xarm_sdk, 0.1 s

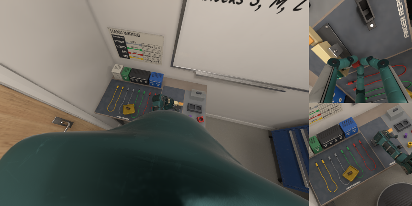R 430 2 71, 6 0 -100, -51 86 -3, 11, tips 0 -17 152, 7 4 148, -15 8 152. Camera 89 15 883, 41 11 -91, 25 -97 0
arm.set_servo_cartesian([429.5, 1.8, 71.1, -178.1, 2.7, -149.5])
arm.set_gripper_position(66)
arm.move_thumb(0.0, -17.2, 152.0)
arm.move_index(6.9, 4.0, 148.3)
arm.move_middle(-14.7, 8.5, 152.1)

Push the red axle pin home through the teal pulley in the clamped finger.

arm.set_servo_cartesian([430.6, 2.1, 70.0, -178.1, 2.8, -149.5])
arm.set_gripper_position(0)
arm.move_thumb(0.0, -10.7, 149.4)
arm.move_index(6.6, 3.9, 148.2)
arm.move_middle(-6.6, 4.0, 148.1)
